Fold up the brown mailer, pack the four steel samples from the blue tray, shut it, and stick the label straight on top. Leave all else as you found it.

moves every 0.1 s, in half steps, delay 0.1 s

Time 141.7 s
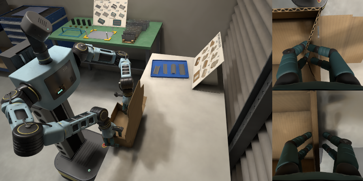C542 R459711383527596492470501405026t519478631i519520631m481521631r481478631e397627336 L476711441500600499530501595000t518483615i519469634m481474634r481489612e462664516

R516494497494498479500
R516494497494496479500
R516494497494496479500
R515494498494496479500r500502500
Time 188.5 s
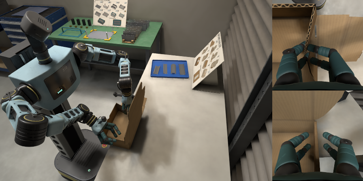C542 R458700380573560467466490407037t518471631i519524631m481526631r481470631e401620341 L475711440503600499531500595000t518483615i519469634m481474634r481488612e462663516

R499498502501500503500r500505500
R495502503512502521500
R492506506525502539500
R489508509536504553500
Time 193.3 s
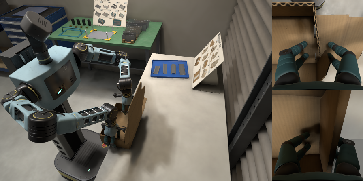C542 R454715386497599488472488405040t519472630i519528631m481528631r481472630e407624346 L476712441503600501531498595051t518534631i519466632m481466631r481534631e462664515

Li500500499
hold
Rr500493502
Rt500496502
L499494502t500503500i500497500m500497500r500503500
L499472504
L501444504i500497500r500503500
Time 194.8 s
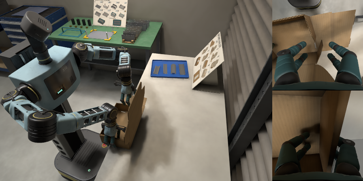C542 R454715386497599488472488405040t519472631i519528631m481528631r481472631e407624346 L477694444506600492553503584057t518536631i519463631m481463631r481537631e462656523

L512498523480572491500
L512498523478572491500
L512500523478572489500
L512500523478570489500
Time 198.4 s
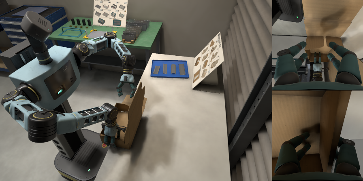C542 R454715386497599488472488405040t519472631i519528631m481528631r481472631e407624346 L467694462487581442598500478057t518537631i519463631m481463631r481537631e432635559

L469506557486492504500
Rt500495501
hold
hold
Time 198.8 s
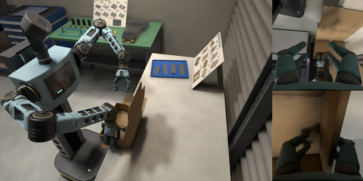C542 R454714386497599488472488405040t519472632i519528631m481528631r481472631e407624346 L462695471488575435598500482057t518537631i519463631m481463631r481537631e424625561

hold
hold
Rt500495500 Li500508500m500507500
Li500512501m500513501
Li500512501
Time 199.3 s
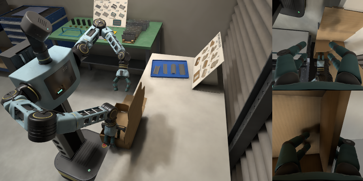C542 R454714386497599488472488405040t519472631i519528631m481528631r481472631e407624346 L462695471488575435598500482056t518537631i519464631m481464631r481537631e424625561

Li500512501m500512501
Li500512500m500513500
Li500511499m500511499
Rr500492501
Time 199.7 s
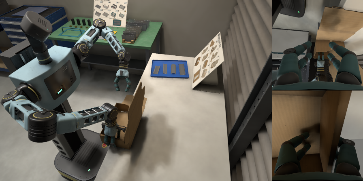C542 R454715386496599488472488405041t519471631i519528631m481528631r481472631e407624346 L462695471488575435598500482040t518537631i519481632m481481632r481537631e424625561

hold
hold
L485520514487496500500
L471542533474490502500
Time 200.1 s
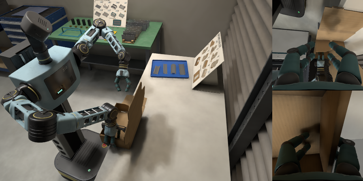C542 R454715386496599488472488405041t519471631i519528631m481528631r481472631e407624346 L462695471488575435598500482035t518537631i519486631m481486631r481537631e424625561

Rt500497501 L454572559455482505500
L445590575446478506500
L450598572448478505500
L459600556458482501500
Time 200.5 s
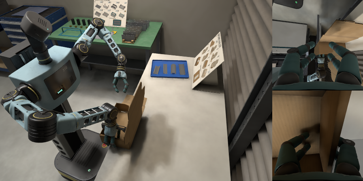C542 R454715386497599488472488405041t519471631i519528631m481528631r481472631e407624346 L455706480492557418600500491034t518537631i519486631m481486631r481537631e417625564

L475602532473488500500
L489604513484494499500
L504590501
Rt500498501 L519568491498500499500
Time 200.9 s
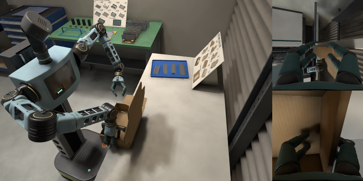C542 R454715386497599488472488405041t519471631i519528631m481528631r481472631e407624346 L452722485498541409600500497034t518537631i519486631m481486631r481537631e424636563

L538538485500500500500
L551512478
L547486477
L531462481
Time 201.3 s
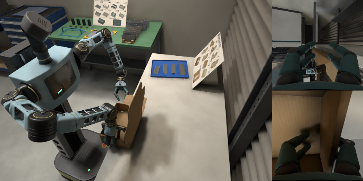C542 R454715386497599488472488405040t519472631i519528631m481528631r481472631e407624346 L457728483497540408600500497034t518537631i519486631m481486631r481537631e429641560

L514430481503500499500
L506406481502504494500
L503396478504512487500e445460522
Rr500491502 L502398473507522477500
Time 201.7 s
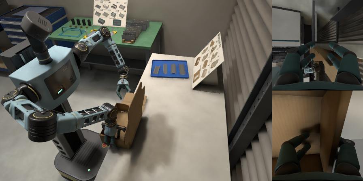C542 R454715386497599488472488405040t519472631i519528631m481528631r481472631e407624346 L461717480497542409600499496034t518537631i519486631m481486631r481537631e424635563

L508408469512534462500
L511420464514546448500
L517436459514554437500
L520450458510558430500
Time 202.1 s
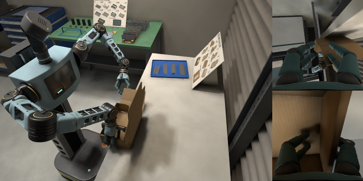C542 R454715386497599488472488405040t519472631i519528631m481528631r481472631e407624346 L462703475490549414595478476034t518537631i519486631m481486631r481537631e421632564

L520462456508558427500
L518466455506560427500
L520470450505560426500
L519470445505560426500
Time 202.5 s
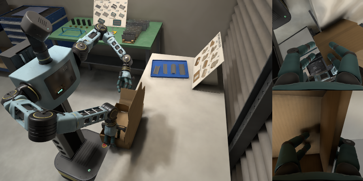C542 R454715386497599488472488405040t519472631i519528631m481528631r481472631e407624346 L465697469484559421566447447034t518537631i519486631m481486631r481537631e426634562

Rt500498501 L518472436504562428500
L517474432503562430500
L515478433503556438500
L514486437503544444500
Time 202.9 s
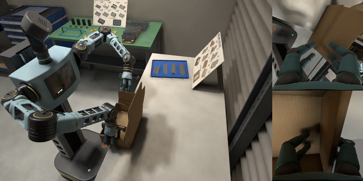C542 R454715386497599488472488405040t519472631i519528631m481528631r481472631e407624346 L468693459483567428518430431034t518537631i519486631m481486631r481536631e435638558

L509498440502526453500
L505512439501512456500
Rr500490501 L498528445504502468500
L494540454511500478500
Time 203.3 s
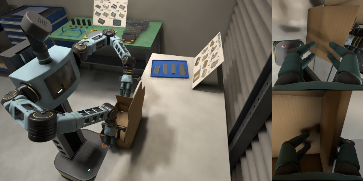C542 R454715386497599488472488405040t519472631i519528631m481528631r481472631e407624346 L470693449491572431488431429034t518537631i519486631m481486631r481536631e441641553

L490542465523498486500
L491534474533498489500e547514456
Rt500499501 L493526481543498489500r500498500e554510450
L496518486550500488500e562502436
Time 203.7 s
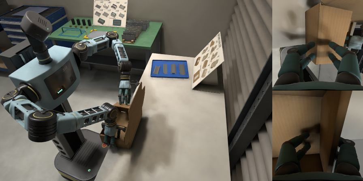C542 R454715386497599488472488405040t519472631i519528631m481528631r481472631e407624346 L469698444496579438483439423034t518537631i519486631m481486631r481540631e446644549

L497514489554498488500e565504426
L499512489554498488500
L499514489555498486500
L499520489554500488500
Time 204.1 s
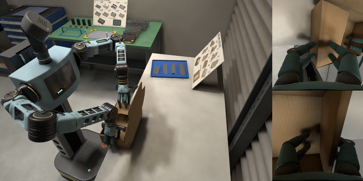C542 R454714386497599488472488405040t519472631i519528631m481528631r481471631e407624346 L469701443503594465479467408034t518537631i519486631m481486631r481538631e458644535

L499524491552500489500
Rt501499500 L498530493545500491500
L497542495533498494500
Rr500492501 L497550497521498494500m500501500
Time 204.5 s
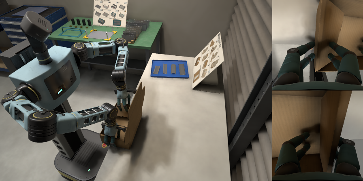C542 R454715386497599488472488405041t519472631i519528631m481528631r481471631e407624346 L469705442509599491478493403035t518537631i519486631m481486631r481537631e465645521

L497540501511500497500
Rt500499500 L497524501m500503499
Rr500493501 Lm500504499
L497506501m500504499
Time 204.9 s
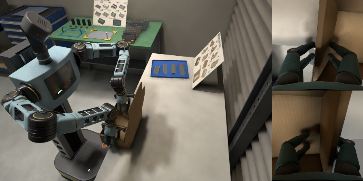C542 R454715386497599488472488405040t519472631i519528631m481528631r481471631e407624346 L469710441511599497478500402035t518538631i519486631m481485631r481538631e466647519

hold
Rt500499501
L499502502i500505500m500500499
Rr500493502 Lm500500499
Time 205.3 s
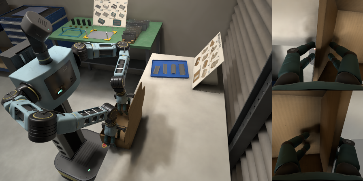C542 R454715386496599488472488405040t519472631i519528631m481528631r481471631e407624346 L469711442511599498478500403035t518538631i519486631m481486631r481538631e466647519

Rt500499501r500494502 L499500504m500501500
L501500504t500495500i500505498m500506499r500493500
L501498504t500484497i500519490m500520491r500476496
L501498504t500474494i500530480m500531481r500462489
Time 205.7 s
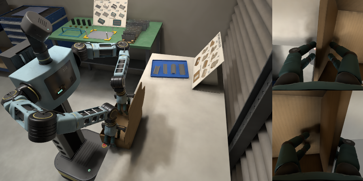C542 R454715386497599488472488405040t519472631i519528631m481528631r481471631e407624346 L469710442510599498478500402030t518537631i519490631m481488631r481536631e466647519

L499496504t500474492i500532477m500533477r500462486
L499494502t500480494r500469488
Lt500484495r500473489
Ri500499500 L499494497i500522483m500523483r500482492
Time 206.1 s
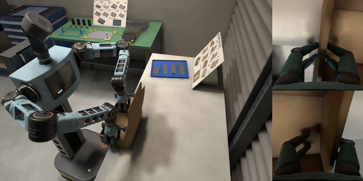C542 R454714386497599488472488405039t519474631i519529631m481529631r481473631e407624346 L469710443510599498478500402003t518520628i519501626m481498626r481517628e465647520

L498494499i500522484
L500492500
Rt500496501i500498500 L499492502i500521484
Rr500491502
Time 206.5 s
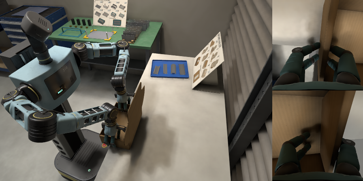C542 R454714386497599488472488405040t519473631i519529631m481529631r481473631e407624346 L470710444510599498478500402004t518521628i519501626m481499626r481518628e465647520

L499494502i500520485m500522485r500480491
hold
Rt499496501
hold
hold
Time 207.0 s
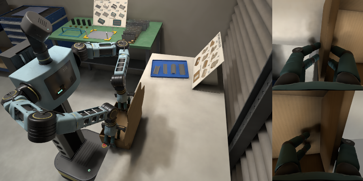C542 R454714386497599489472488405040t519473631i519528631m481528631r481472631e406624346 L470709444510599498478500402004t518522628i519502626m481499626r481519628e465646521

L500500500t500494499i500512493m500513492r500487495
Rt500496501 L500502500t500498500i500505497m500507496r500494498
Ri500498499 L500504500t500501501i500501500m500503499r500499500
Rt500495500 L498504499t500503501i500498501m500500499r500502500
L498504499t500504501i500497501m500499500r500503501
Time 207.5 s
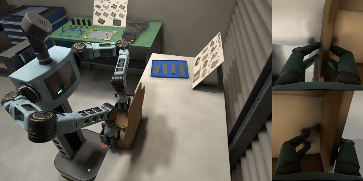C542 R454714386496599488472488405039t518472631i519528631m481528631r481472631e407624346 L470710444510599498478500402008t518524629i519500627m481498627r481521629e465647521

Rr500492501 L498504499t500496500i500503501m500505500r500496500
Ri500499500 L498506499t500496500i500508499m500507499r500496500
L500508500t500497500i500507499m500506499r500497500
Rt500498501m500498500r500497501 L498510499i500505499m500505499r500499500
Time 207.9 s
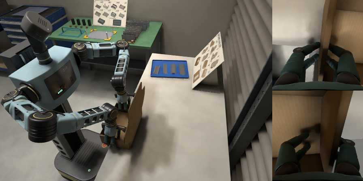C542 R454715386496599488472488405041t518470631i519527631m481528631r481472631e407624346 L470711444510599498478500402006t518523630i519501629m481498628r481521629e465647521

Rt500503500i500494499m500493499r500506499 L499512497t500499500i500503499m500503499
Rt500507499i500489498m500488497r500512498 L499514497i500502499r500499500
Rt500508498i500487497m500487496r500513497 L499514497t500499500
Rt500506499i500490498m500490497r500508498 L499512497m500502499
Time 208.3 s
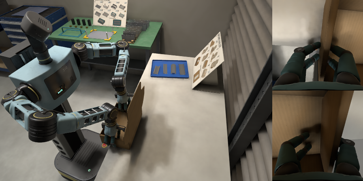C542 R454715386497599488472487405035t519474630i519526630m481525631r481480630e407624346 L470712444510599498478500402006t518524630i519501629m481499629r481521630e465647521

Rt500501500i500494499m500494499r500499500 L499512497r500499500
Rt500497501i500497500m500498500r500495501 L498510499
Ri500499500m500499500r500494501 L498510499m500503499
Rt500496502m500500501r500495501
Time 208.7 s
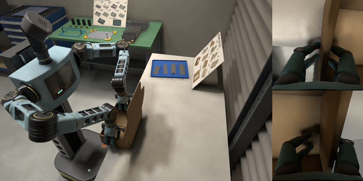C542 R454715386497599487472487405032t519477629i519525631m481525630r481480629e407624346 L470713444510599498478500402007t518524630i519501629m481498629r481521630e465648521

Rt500495502i500499500r500495501 Lt501500500
Ri500500501m500501500r500495502 L498506499
Rr500495502
Rt500494502
Ri500500499 Lt499500500
Ri500500499r500494501
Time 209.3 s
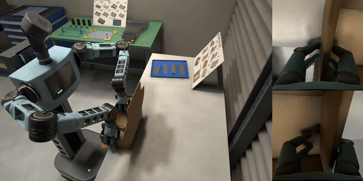C542 R454715386497599487472487405033t519477629i519527631m481526631r481479629e407624346 L470713444510599498478500402007t518524630i519501629m481498629r481521630e465648521

hold
R495502494501502496500t500499500i500491498m500491498r500503499 Lt500493498i500511494m500511494r500490497
R492494487508506488500t500508498i500477493m500477493r500517495 L499502497t500484495i500522485m500522486r500478491
R488484479512510481500t500518493i500465484m500466484r500530486 Lt500478491i500529476m500530477r500468483
R486476477516512476500t500519492i500466483m500467483r500529485 L499500496
R488474486515510480500t500518493i500469483m500469483r500524487 Li500529476m500530477r500470485
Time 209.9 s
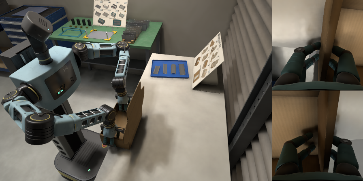C542 R453714383502600491468493406007t518489626i519512627m481512627r481493625e401623341 L470714444510599498478500402003t518522629i519502628m481500628r481519629e465648521

R490482493509506486500t500512496r500524487 Lm500530476
Ri500474485m500473485r500524486
Rt500514494i500475485r500525485 Lr500470484
Rt500514493r500526484 L499500502
